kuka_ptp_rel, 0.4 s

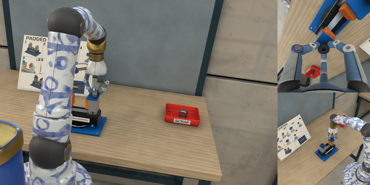R joints -2 15 4 100 -1 65 -9, 491 40 175, 1 0 -100, 96 26 1, 25, tips 0 -20 145, 19 9 145, -18 11 146. Torso joints 501. Camera -469 -332 706, 88 17 -45, 24 -97 10

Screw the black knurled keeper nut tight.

PTP_REL {A1 -5.26, A2 -0.07, A3 -6.23, A4 0.13, A5 1.75, A6 -0.27, A7 45.96}
GRIP(10.3)
